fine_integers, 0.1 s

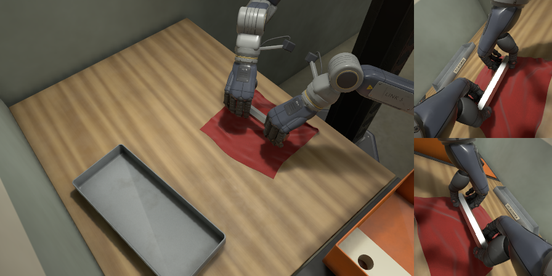R 502 -37 859, 0 0 -100, 78 63 0, 14, tips 20 30 124, 21 63 126, 4 56 124, -13 53 122, -28 56 110. L 488 84 860, 0 0 -100, -90 43 0, 12, tips 21 -35 123, 21 -65 126, 5 -58 124, -12 -57 122, -28 -58 110. Base. Camera 927 405 1574, -32 -49 -81, -80 60 -5
50207,-3691,85899,13586,28324,25,1429,2048,3007,12390,2070,6283,12638,401,5588,12399,-1282,5349,12164,-2792,5552,10955,48766,8406,85975,16796,-26543,8,1151,2054,-3505,12314,2077,-6512,12581,455,-5800,12371,-1213,-5729,12151,-2759,-5843,10957,0,0,0

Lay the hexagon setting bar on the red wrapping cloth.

49950,-4129,84829,13259,28478,17,0,1731,4098,12091,2075,5521,12452,399,5629,12373,-1281,5385,12162,-2774,5596,10954,48268,7954,84947,16824,-26585,31,0,1561,-4694,11917,2078,-5223,12282,460,-5780,12362,-1215,-5721,12153,-2753,-5838,10959,4,1,1
